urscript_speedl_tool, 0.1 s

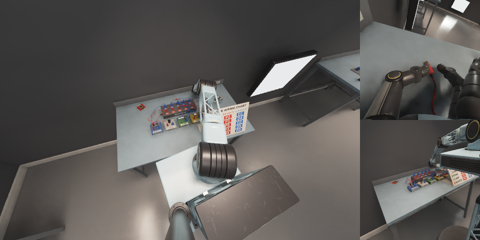R 411 1032 975, 88 47 10, 24 -25 -94, 20, tips 0 11 161, 30 125 157, 0 54 178, -30 124 157. Camera 1898, 0 85 53, 100 0 0

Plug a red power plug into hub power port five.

speedl(in_tool([-0.017, -0.002, 0.008, 0.00, 0.00, 0.00]), a=5)
rq_move(221)
set_thumb([0.000, 0.000, 0.000])
set_index([0.000, 0.000, 0.000])
set_middle([0.000, 0.000, 0.000])
set_ring([0.000, 0.000, 0.000])
